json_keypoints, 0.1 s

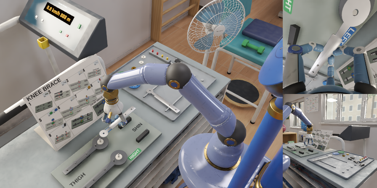R 537 179 74, -9 -1 -100, 100 1 -9, 22, tips 0 -26 133, 11 10 129, -12 11 129. Base. Camera -87 742 1138, 44 -53 -72, -76 -65 1
{"arm": {"points": [548.2, 180.2, 193.9, 516.3, 178.8, 76.3, 557.8, 179.3, 72.5], "thumb": [0.0, -25.9, 132.9], "index": [10.7, 10.4, 129.2], "middle": [-11.6, 10.6, 129.2]}, "base": [0.0, 0.0, 0.000]}

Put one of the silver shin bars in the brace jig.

{"arm": {"points": [550.1, 193.4, 189.8, 526.0, 192.8, 71.5, 552.8, 192.6, 69.1], "thumb": [0.0, -16.7, 127.5], "index": [7.8, 4.0, 125.4], "middle": [-7.4, 4.6, 125.4]}, "base": [0.0, -0.1, 0.000]}
